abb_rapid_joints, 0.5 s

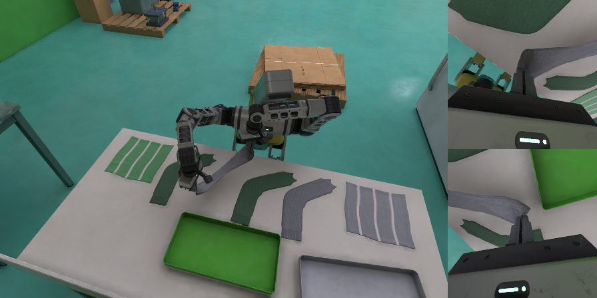R joints 126 22 -118 48 -56 105 -59, 540 -234 957, -5 1 -100, 99 -16 -5, 2. L joints 148 10 -103 99 -34 80 -77, 284 -38 958, 2 -5 -100, 42 -91 5, 2. Torso joints 182. Base. Camera 1085 1 1822, -66 -13 -74, -19 98 0
T_ROB_R: MoveAbsJ [125.7,22.5,-118.5,48.2,-55.7,105.0,-59.3], vmax, fine, tool0;
T_ROB_R: g_MoveTo 2.5;
T_ROB_L: MoveAbsJ [147.7,9.6,-103.5,99.1,-34.3,80.2,-76.6], vmax, fine, tool0;
T_ROB_L: g_MoveTo 2.4;
Set_torso [182.1];
Set_base [0.0,0.0,0.0];

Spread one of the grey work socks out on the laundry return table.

T_ROB_R: MoveAbsJ [125.7,22.3,-118.4,48.0,-55.7,105.0,-59.3], vmax, fine, tool0;
T_ROB_R: g_MoveTo 2.1;
T_ROB_L: MoveAbsJ [147.7,9.6,-103.4,99.2,-34.3,80.2,-76.6], vmax, fine, tool0;
T_ROB_L: g_MoveTo 0.7;
Set_base [-0.5,0.0,6.4];
